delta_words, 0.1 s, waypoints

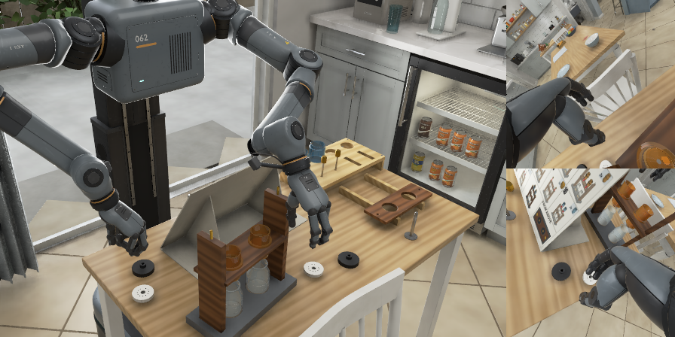R -290 803 977, -26 96 10, 95 28 -16, 37, tips 17 20 123, 26 73 125, 6 74 124, -13 40 66. L 138 698 912, 0 100 1, -60 -1 80, 65, tips 16 -6 124, 27 -88 125, 6 -88 125, -13 -40 66. Base. Camera 937, 2 51 86, 100 -3 0

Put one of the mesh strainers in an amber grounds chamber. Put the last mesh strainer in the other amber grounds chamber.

R right 11 down 13 away 67 cw 1 tipright 1 open 1t500500500i500500500m500500500r500500500 L right 55 down 10 away 37 ccw 1 tipright 1 open 1t500500500i500500500m500499500r500500499 B500500500
